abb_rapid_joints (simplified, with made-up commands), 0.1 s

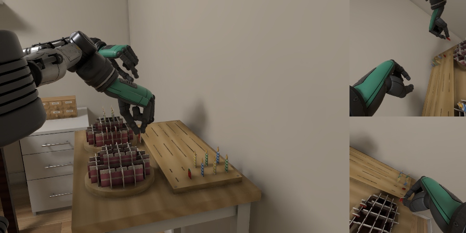R joints 114 39 -91 119 60 -81 92, 515 -32 137, 9 14 -99, 99 -10 8, 0, tips 15 39 124, 17 52 125, 6 44 65, -10 41 58, -22 41 53. L joints 102 88 -78 116 117 -32 -43, 552 255 217, 56 -21 -80, -44 74 -51, 4, tips 15 -33 124, 16 -61 126, 6 -44 74, -10 -40 66, -21 -39 59. Torso joints 180. Base. Camera 399 -671 355, 29 92 -28, 95 -30 -1
T_ROB_R: MoveAbsJ [113.9,39.0,-91.0,119.5,60.0,-81.5,91.6], v10, fine, tool0;
T_ROB_R: g_MoveTo 0.0;
T_ROB_R: Set_thumb [15.2,38.9,124.2];
T_ROB_R: Set_index [16.7,51.5,125.2];
T_ROB_R: Set_middle [6.4,44.4,64.7];
T_ROB_R: Set_ring [-9.8,41.1,57.8];
T_ROB_R: Set_little [-21.6,41.0,52.5];
T_ROB_L: MoveAbsJ [101.9,87.7,-78.3,115.9,116.9,-32.0,-42.6], v10, fine, tool0;
T_ROB_L: g_MoveTo 4.4;
T_ROB_L: Set_thumb [15.0,-33.0,124.4];
T_ROB_L: Set_index [15.6,-61.0,125.5];
T_ROB_L: Set_middle [6.1,-43.9,73.9];
T_ROB_L: Set_ring [-10.0,-40.0,66.3];
T_ROB_L: Set_little [-21.1,-38.9,59.2];
Set_torso [180.1];
Set_base [0.0,0.0,0.0];

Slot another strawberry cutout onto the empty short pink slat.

T_ROB_R: MoveAbsJ [114.1,41.8,-91.5,126.6,59.8,-83.6,95.7], v300, fine, tool0;
T_ROB_R: Set_thumb [16.2,45.6,122.2];
T_ROB_R: Set_index [17.8,45.0,122.9];
T_ROB_R: Set_middle [6.3,44.4,64.6];
T_ROB_R: Set_ring [-9.8,42.9,56.9];
T_ROB_R: Set_little [-21.3,41.1,52.6];
T_ROB_L: MoveAbsJ [101.9,87.7,-78.3,115.9,116.8,-32.0,-42.5], v10, fine, tool0;
T_ROB_L: g_MoveTo 4.6;
T_ROB_L: Set_thumb [15.1,-32.7,124.4];
T_ROB_L: Set_index [15.5,-61.0,125.5];
T_ROB_L: Set_middle [5.9,-43.8,73.7];
T_ROB_L: Set_little [-20.9,-38.9,59.3];
Set_base [0.0,-0.2,0.0];
